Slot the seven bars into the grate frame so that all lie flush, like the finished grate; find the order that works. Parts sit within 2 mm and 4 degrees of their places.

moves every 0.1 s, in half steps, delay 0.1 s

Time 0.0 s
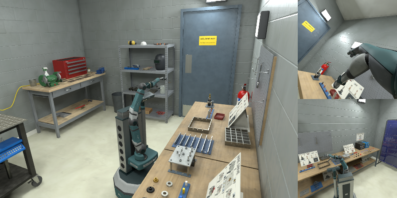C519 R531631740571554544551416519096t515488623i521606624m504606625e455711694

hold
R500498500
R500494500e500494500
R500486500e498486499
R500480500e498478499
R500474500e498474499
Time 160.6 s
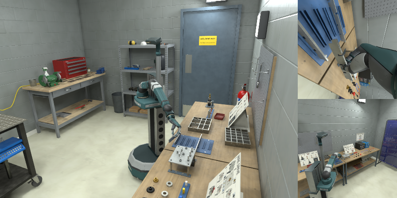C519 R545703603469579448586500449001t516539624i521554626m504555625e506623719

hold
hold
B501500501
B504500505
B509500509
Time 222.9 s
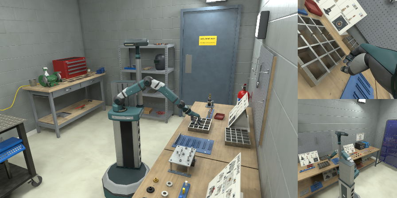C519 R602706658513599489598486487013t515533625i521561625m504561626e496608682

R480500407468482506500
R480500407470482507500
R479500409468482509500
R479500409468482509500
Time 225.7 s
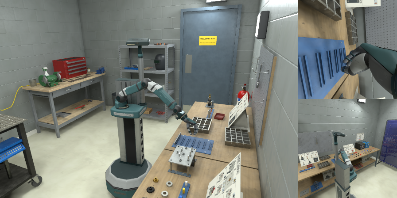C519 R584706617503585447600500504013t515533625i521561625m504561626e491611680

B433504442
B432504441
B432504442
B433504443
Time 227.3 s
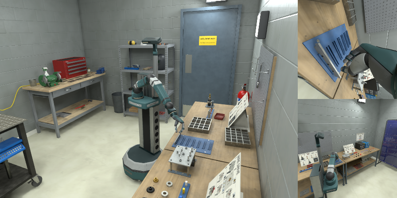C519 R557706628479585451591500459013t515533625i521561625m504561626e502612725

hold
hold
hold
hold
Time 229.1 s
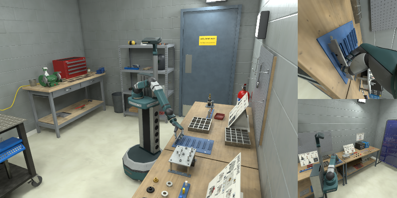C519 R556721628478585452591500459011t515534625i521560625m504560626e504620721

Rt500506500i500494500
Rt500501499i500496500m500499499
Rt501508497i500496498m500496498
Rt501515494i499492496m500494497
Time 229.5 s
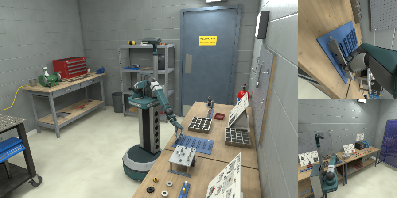C519 R556721628478585452591500459003t515538626i521555626m504556626e504620722

Rt502520493i499489495m500493497
Rt502518493
Rm501493497
hold
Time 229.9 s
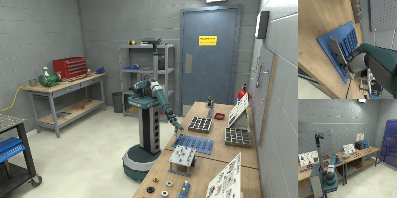C519 R556721628478585452591500459001t515539624i521555626m503555626e504620721

hold
R499488502
R499474502
R500454500
R500438500
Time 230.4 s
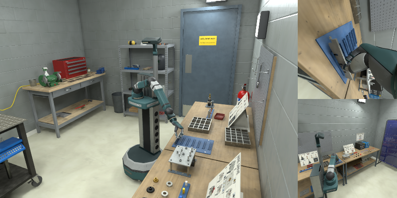C519 R556719628478585452591500459001t515540624i521555626m504556626e503618722

R500428500496496502500
R499428502492492504500
R498454503491490506500
R499480502490490507500
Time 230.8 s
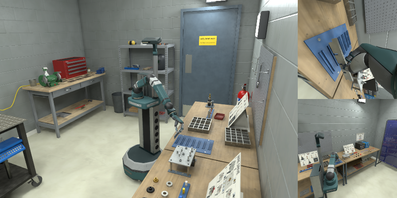C519 R556705628479583449592500461001t516540624i521555626m504555626e501610726

hold
R500498500497498500500
hold
hold
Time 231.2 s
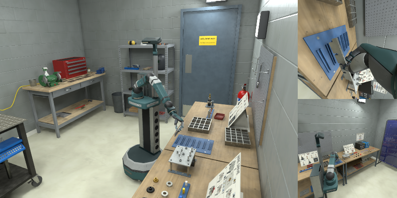C519 R556703628479580444594501466001t516540624i521555626m504555626e501609727

hold
B505500503
B513500507
R498498499 B522500511
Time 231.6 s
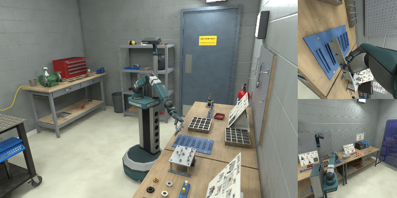C519 R556703628479580444594501466001t516540624i521555626m504555626e501609726

B531500514
B539501519
B546501523
R502498501 B553501526
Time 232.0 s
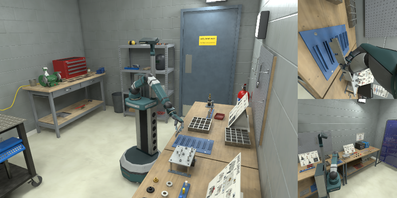C519 R556702623482580443596501471001t516540624i521555626m504555626e496609719

B559501530
Rt500516494i499488495 B563502534
B566502536
B569502536
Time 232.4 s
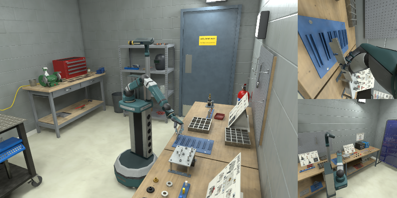C519 R554702613487580441598501479001t516540624i521555626m504555626e486609703

B570502537
B569502538
B568502537
B565502535
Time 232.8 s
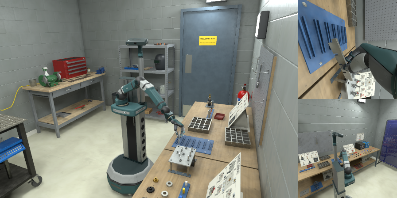C519 R554702600494580440600501491001t515539624i522555625m504555626e476609682

B561502533
B556502530
B550501526
Rt502518493i499491496m500492496 B543501521
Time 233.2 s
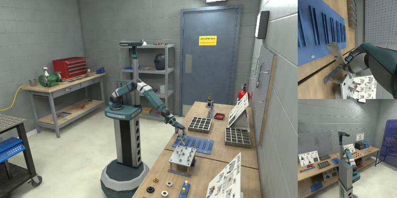C519 R556702590500580440600501501001t515538625i522553625m504556626e470608664

Ri499493497 B535501518
R496500495t505520493i499495498 B526501514
B517501508
B509500504
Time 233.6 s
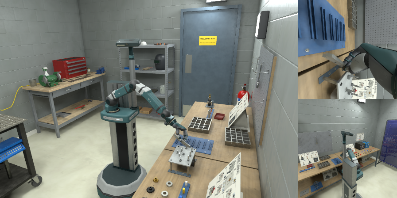C519 R558702585504580440600501507003t512537625i521551624m504559627e467608653

B506500506
B512501516
Rt506519493i500496498m501485493 B524501531
B535502543
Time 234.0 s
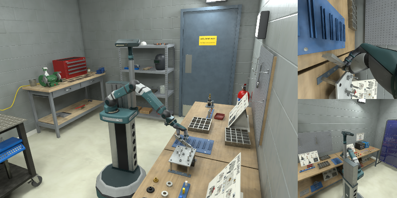C519 R560702585505580440599501510003t513538625i521552624m504559627e467608650

R495498494i499492497m501490495 B544502553
R500498500 B551503561
Rt500517494i499488495m500495498 B557504569
B560504573
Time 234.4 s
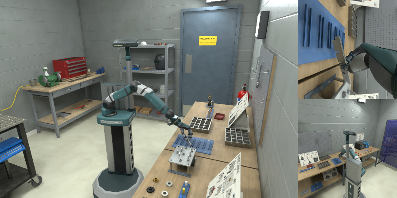C519 R571702591514580442597501525000t517539624i521556626m505553625e470609641

R500498500 B560504572
B558504570
B554504566
B547503558
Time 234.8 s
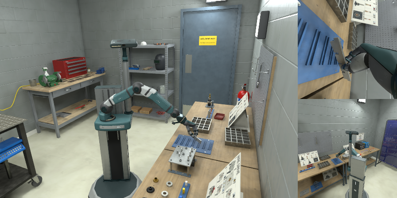C519 R586703603527580446589501546001t517539625i522555625m505554625e476609630

B538502546
R497498500 B529502534
B518501521
B507501508
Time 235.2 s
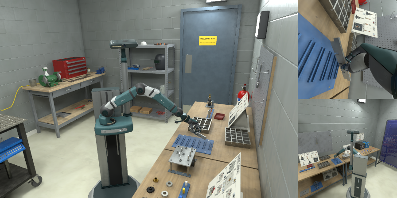C519 R594703614535580451581501558001t517539625i522555625m505554625e481609624

R498496499 B503501508
B507501519
R500498500 B513501532
R500500500 B518502540
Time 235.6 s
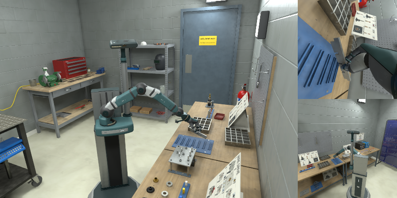C519 R596702617536580452579501561001t517539625i522555625m505554625e482608623

B523502548
B527502554
R500498500 B530502560
Rt499517493i498489496 B532503567
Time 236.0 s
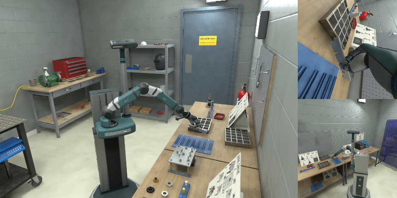C519 R600702638543580458569501573001t517539625i522555625m505554625e487609626

B534503572
R499498502 B535503572
B535503572
B534503572
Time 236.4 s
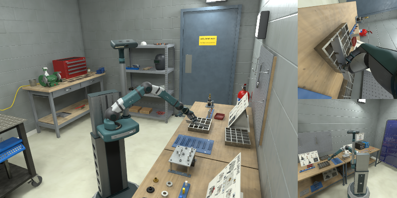C519 R600702667552580469550501586001t516539624i521555625m505554625e493609630

B532502568
B530502562
B527502556
B524501549
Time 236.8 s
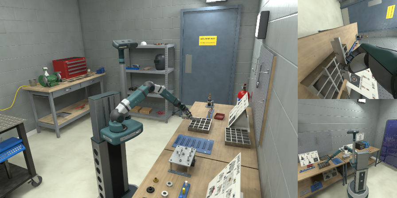C519 R594702695557580481530501595001t516539624i521555625m505554625e497609636

R498498499 B519501538
B514501530
B509501520
R500498500 B504501509
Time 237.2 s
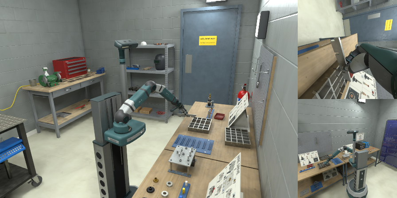C519 R588703710559580489518501598001t516539624i521555625m505554625e500608639

hold
R500498497
hold
hold
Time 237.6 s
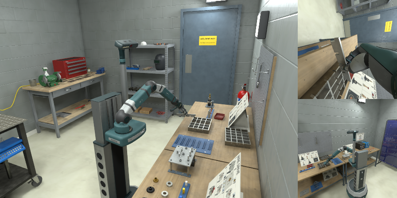C519 R588703711559580489517501599001t516539624i521555625m505554625e500609639

hold
hold
hold
hold
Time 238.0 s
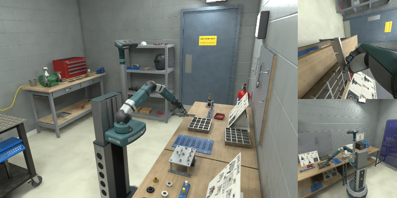C519 R587703711559580490516501599001t516539624i521555625m505554625e500608639

hold
R515500494500502500500 B500500500
R535502487500506500500
R559504479503510500500t498517493
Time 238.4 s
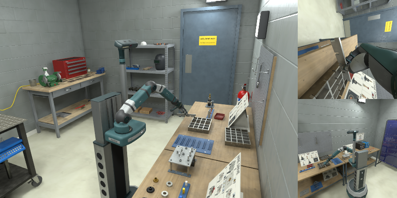C519 R589703711559580489517501598001t516539624i521555625m505554625e501609639

R575506474503512500500
R583506470501512498500
R584506469502512497500
R583506470504512498500
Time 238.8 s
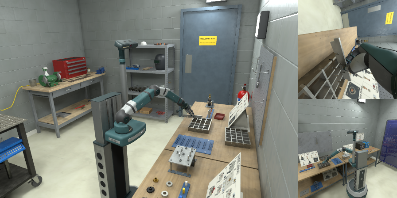C519 R606704705558580485526500597001t515539624i521555625m505555626e507617638

R579506472503510500500
R563504477501508498500
R545502481502506497500
R522498491
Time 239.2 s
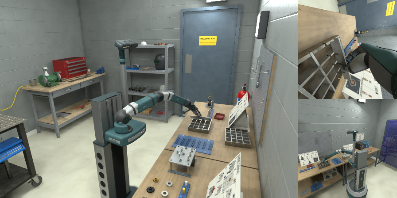C519 R621706699557580482533498594001t515539624i521555625m505555626e515630636

hold
hold
hold
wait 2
R494512501502500497500
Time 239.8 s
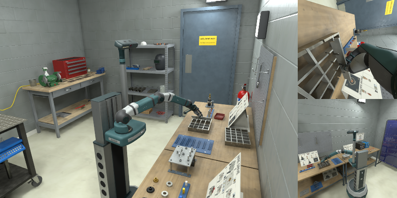C519 R623706699558580482534497594001t515539624i521555625m505555626e516632635

R490524503505500494500
R492522501
R496514502
R497508500
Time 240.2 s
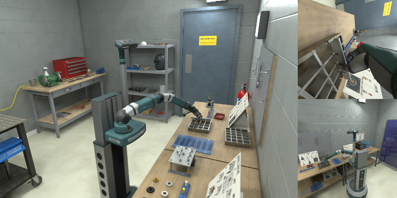C519 R622710699560578484533494594001t515539624i521555625m505555626e516632636

hold
Rt500517494
hold
hold
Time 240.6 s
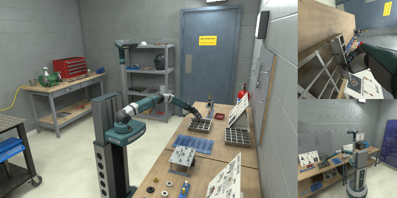C519 R621711699560578484533494594001t515539624i521555625m505555626e516633636

hold
R500498500501500498500
hold
R498500499
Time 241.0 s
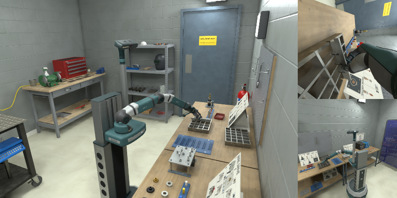C519 R622711699560578484533494594001t515539625i521555625m505555626e516633636

R498502499
R500502500
R502502501
R498500499
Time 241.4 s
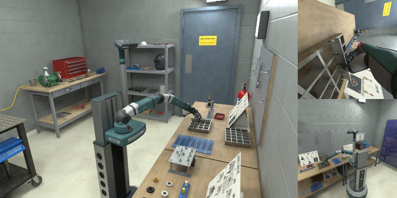C519 R622712699560578484533494594001t515539625i521555625m505555626e516633636

R497500498
R498500499
R502500501
R500500500
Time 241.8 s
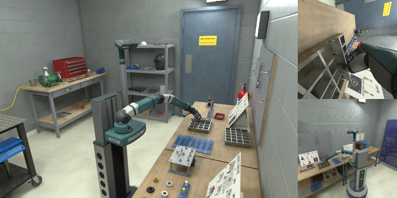C519 R621713699560578484533494594001t515539625i521555625m505555626e516634636

R497500498
R497500498
R500500500
hold
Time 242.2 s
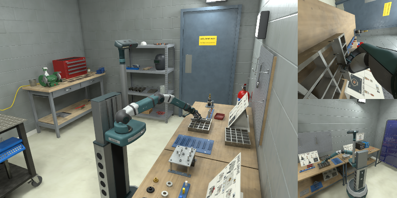C519 R621713699560578484533494594001t515539625i521555625m505555626e516634636

hold
hold
hold
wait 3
R500500500499500502500
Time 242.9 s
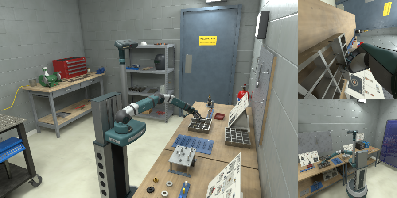C519 R622713699560578484533494594001t515539625i521555625m505555626e516634636

R499502502498500503500
R498504499
R498504499
R498504499
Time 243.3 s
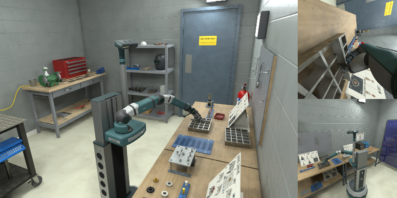C519 R621714699559579483533495594001t515539625i521555625m505555626e516635636

R500504500499500502500
R500500500499500504500
R500498500498500506500
hold
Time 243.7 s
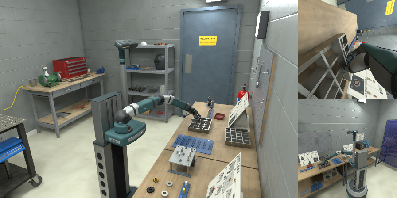C519 R621715700557580482534496594001t515539625i521555625m505555626e516636636

R498498499499500502500
hold
hold
Rt500508497i500494498m500497499
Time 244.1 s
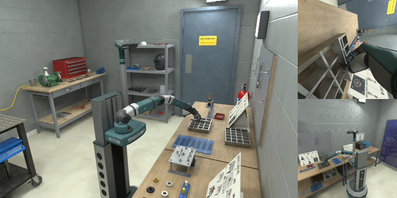C519 R621715700556581482534498594001t515539625i521555625m505555626e516637637

Rt500499500i500499500m500499500
Rt500498500i500502500m500502500
Rt500496500i500504500m500504500
Rt500495499i500506499m500506499
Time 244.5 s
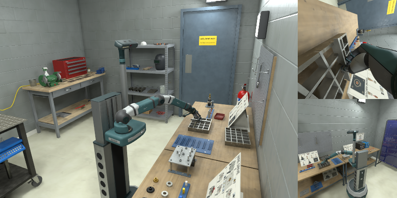C519 R621715700556581482534498594005t515537625i521557626m505556626e516637637

hold
Ri500502500
Rt500499500
hold
Ri500499500m499500500
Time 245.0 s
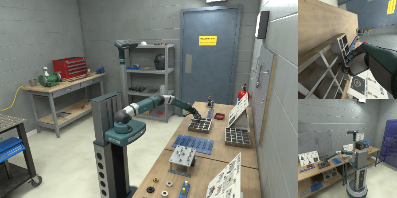C519 R621715699556581482534498594014t515532624i521561625m505561625e516637636

R500496500
R504490498
R511492496498500499500
R519500492496500499500
R520510490
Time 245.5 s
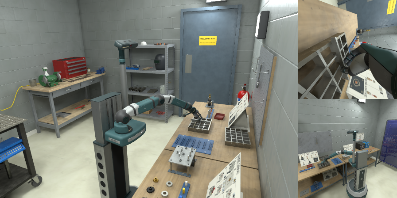C519 R622714699557580481534498594014t515532624i521561625m504561625e517638636

R513516492
R505514496
hold
R500502500
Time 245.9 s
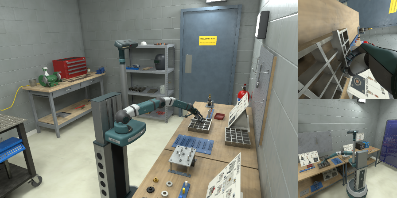C519 R625716698557580480534500594014t515532624i521561625m504561625e518643636

hold
hold
Rt500504500i500495500m500495500
hold
